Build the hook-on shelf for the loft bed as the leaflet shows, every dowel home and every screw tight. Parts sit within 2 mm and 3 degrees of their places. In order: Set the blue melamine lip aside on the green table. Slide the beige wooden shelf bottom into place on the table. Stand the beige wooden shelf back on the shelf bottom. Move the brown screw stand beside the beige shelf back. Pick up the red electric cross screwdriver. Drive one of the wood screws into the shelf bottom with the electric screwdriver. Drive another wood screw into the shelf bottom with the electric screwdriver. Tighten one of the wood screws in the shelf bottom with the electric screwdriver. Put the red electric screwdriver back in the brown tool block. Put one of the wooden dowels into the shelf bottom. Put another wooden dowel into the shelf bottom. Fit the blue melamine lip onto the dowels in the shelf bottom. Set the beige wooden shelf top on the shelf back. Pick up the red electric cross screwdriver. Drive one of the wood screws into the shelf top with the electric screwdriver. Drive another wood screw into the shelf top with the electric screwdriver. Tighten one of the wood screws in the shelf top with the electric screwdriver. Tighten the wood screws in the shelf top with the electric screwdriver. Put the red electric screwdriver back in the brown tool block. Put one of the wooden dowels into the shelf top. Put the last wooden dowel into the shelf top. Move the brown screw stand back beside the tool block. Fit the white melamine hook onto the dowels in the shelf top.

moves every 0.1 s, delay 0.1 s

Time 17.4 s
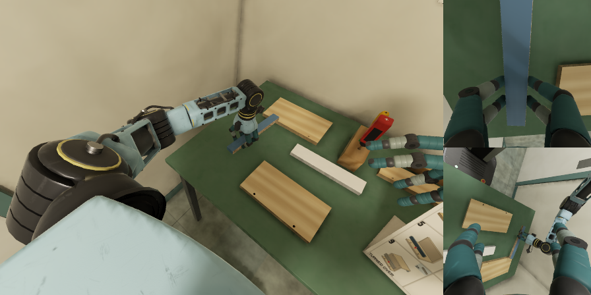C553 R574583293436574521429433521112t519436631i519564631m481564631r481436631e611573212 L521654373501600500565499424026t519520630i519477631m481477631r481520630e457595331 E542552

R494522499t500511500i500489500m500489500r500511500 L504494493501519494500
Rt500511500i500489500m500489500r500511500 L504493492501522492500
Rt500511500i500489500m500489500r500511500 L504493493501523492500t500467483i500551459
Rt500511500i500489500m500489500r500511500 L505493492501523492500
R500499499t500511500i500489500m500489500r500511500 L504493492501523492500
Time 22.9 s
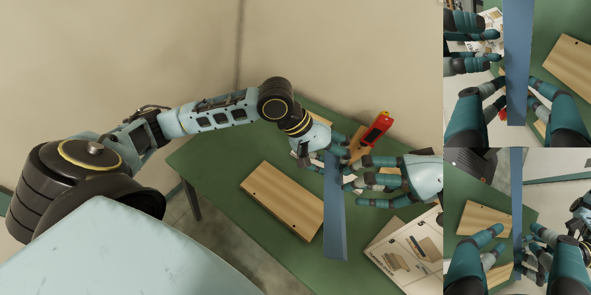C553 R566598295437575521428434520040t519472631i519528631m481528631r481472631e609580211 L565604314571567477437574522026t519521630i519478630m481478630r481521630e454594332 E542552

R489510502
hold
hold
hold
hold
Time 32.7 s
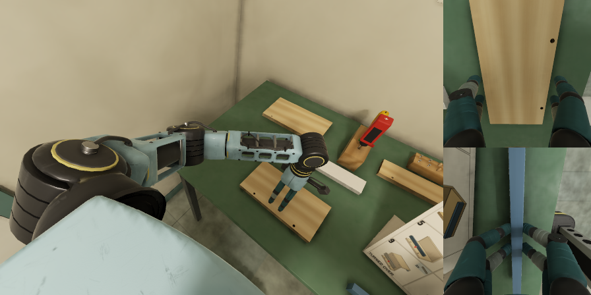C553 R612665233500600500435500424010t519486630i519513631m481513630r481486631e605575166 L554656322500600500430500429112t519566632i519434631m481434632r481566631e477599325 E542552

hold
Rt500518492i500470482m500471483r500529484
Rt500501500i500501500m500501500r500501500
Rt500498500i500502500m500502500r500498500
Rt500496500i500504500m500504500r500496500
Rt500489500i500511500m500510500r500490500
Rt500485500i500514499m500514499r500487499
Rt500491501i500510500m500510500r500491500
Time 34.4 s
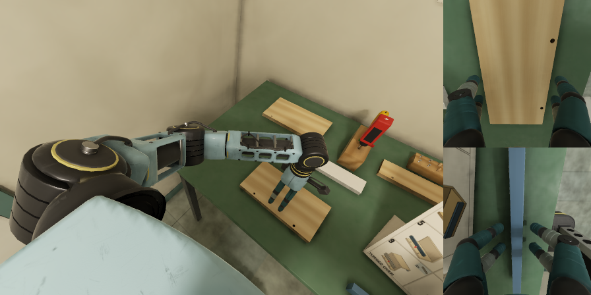C553 R612665233500600499435500424040t519472631i519528631m481528631r481472631e605575165 L554656322500600500430500429112t519569630i519431630m481432630r481568630e477599325 E542552

Lt500519486i500480485m500480485r500520485
hold
Li500494495m500494495r500506495
hold
hold
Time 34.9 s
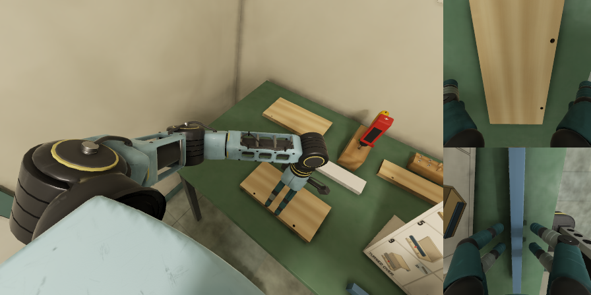C553 R612665233500600499435500424040t519472631i519528631m481528631r481472631e605575165 L554656322500600500430500429112t519594613i519408615m481409615r481591616e477599325 E542552

R499491500 L499505500
R499481500500501500500 L498512500
R499466500 L498519500
R498456501500503500500 L498523500
R498448504501507499500 L499523501
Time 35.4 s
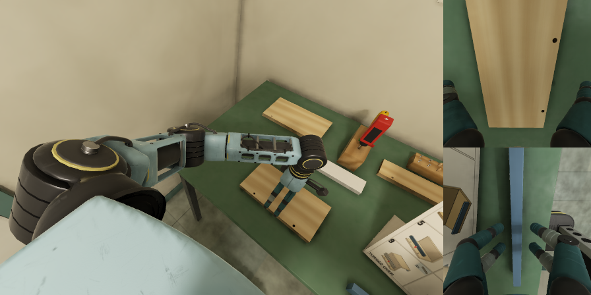C553 R612660233500600500434500425040t519472631i519528631m481528631r481472631e605573164 L554659322500600500430500429112t519594613i519405613m481405613r481594613e477600324 E542552

R497445507502513498500 L499523501
R496445510504518498500 L498520500
R495447511505522498500 L498518499
R495450511506523499500 L498514499
R494452512506524499500 L499511500
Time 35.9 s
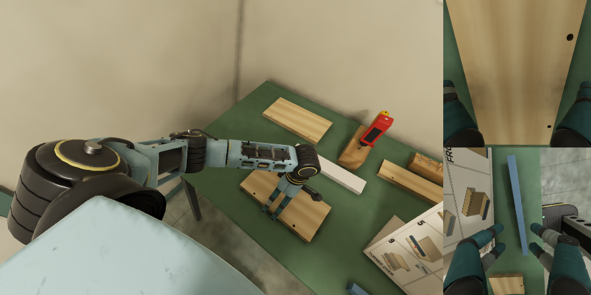C553 R611638236503600503422505438041t519472631i519528631m481528631r481472631e604565160 L554669322500600500430500429112t519594613i519405613m481405613r481594613e478603322 E542552

R495455512506523499500 L499506500
R496458513506524499500
R496460512506523500500
R496462512507523500500
R495464512507523500500
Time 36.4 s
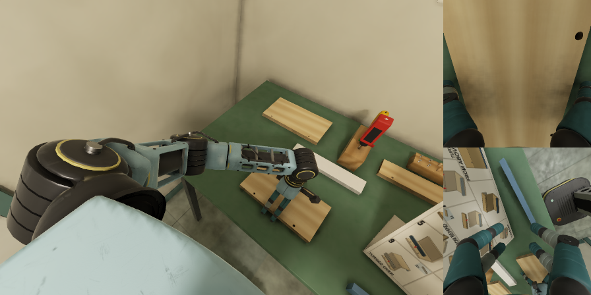C553 R610620241508599510406510469041t519472631i519528631m481528631r481472631e604561159 L554672322500600500430500429112t519594613i519405613m481405613r481594613e478603321 E542552

R496466512507523500500
R495468512507523501500
R496471511507523501500 L499500500499500500500
R496473511508523502500
R496477511508523502500
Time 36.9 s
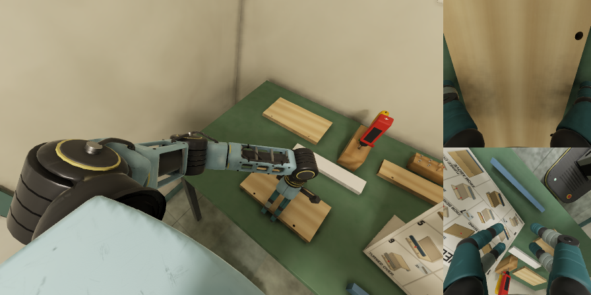C553 R609606246512598517401511503041t519472631i519528631m481528631r481472631e605561161 L554672322500600500430500429112t519594613i519405613m481405613r481594613e478603321 E542552

R495479511508522502500
R495482511508522502500e505499507
R496484511509522502500
R496486511509522502500
R496489509508519502500
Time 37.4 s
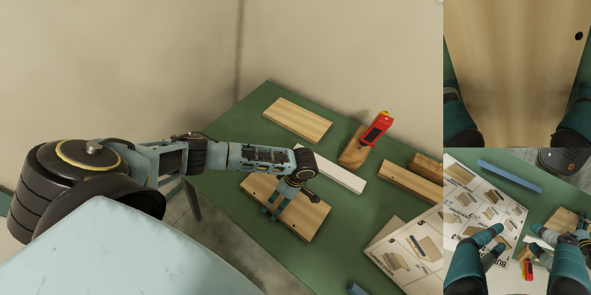C553 R608597251516596524407506536041t519472631i519528631m481528631r481472631e607560164 L554672322500600499430499429112t519594613i519405613m481405613r481594613e478603321 E542552

R496492508506515502500
R497495505504509502500
R498497502502504501500
R498499500
hold
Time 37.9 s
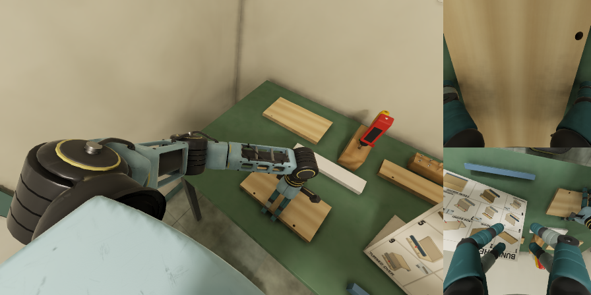C553 R607594254518594528416500554041t519472631i519528631m481528631r481472631e608561166 L554671322500600499430499429112t519594613i519405613m481405613r481594613e478603321 E542552

hold
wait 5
Lt500494504i500506504m500506504r500494504
hold
Lt500494504m500506504r500494504
Lt500494503i500506503m500506503r500494503
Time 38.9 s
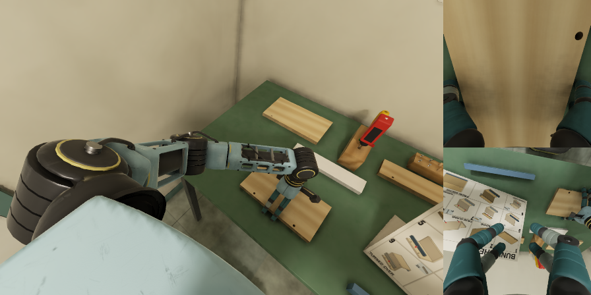C553 R607594254518594528416500554041t519472631i519528631m481528631r481472631e608561166 L554671322500600499430499429112t519588617i519410616m481411617r481589617e478603321 E542552

Lt500494503i500499500m500499500r500494503
Lt500499500i500501500m500501500r500499500
Lt500497502i500509506m500509506r500495504
R499500500 Li500511507m500511507r500496503
hold
